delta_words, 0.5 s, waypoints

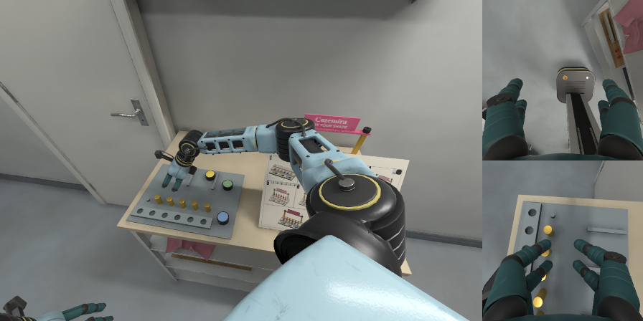R -262 567 458, -52 86 1, 6 3 100, 32, tips 19 -24 131, 19 24 131, -19 24 131, -19 -24 131. L -349 546 12, 0 100 0, 64 0 77, 112, tips 19 66 131, 19 -66 131, -19 -66 131, -19 66 131. Base. Head -50 45. Camera 665, 0 70 71, 100 0 0

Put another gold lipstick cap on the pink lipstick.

R left 47 down 3 near 33 tipaway 2 ccw 9 tipleft 1t500500500i500500500m500500500r500500500 L right 0 tipaway 0 B500500500
